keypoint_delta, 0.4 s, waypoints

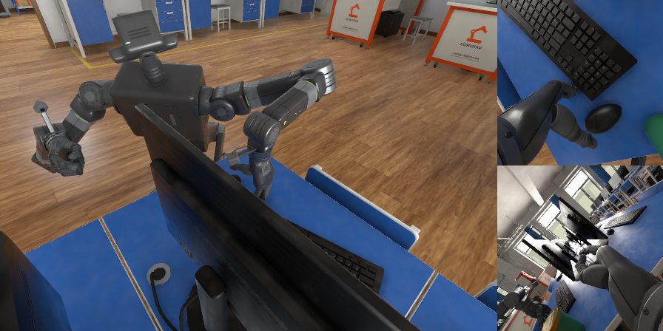R -384 424 519, 99 -1 -11, -11 -7 -99, 0, tips 33 78 94, 29 109 121, 5 40 64, -10 38 59, -22 37 54. L 6 552 571, -46 75 47, -59 -66 47, 96, tips 15 12 123, 21 -106 124, 4 -106 125, -13 -107 121, -28 -105 102. Camera 603, 2 64 77, 100 -4 0

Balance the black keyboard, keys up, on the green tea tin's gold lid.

R499500500t500500500i500500500m500500500r500500500l500500501 L482496487496499498497500499t500500500i501500500m500501500r500500500l500500500
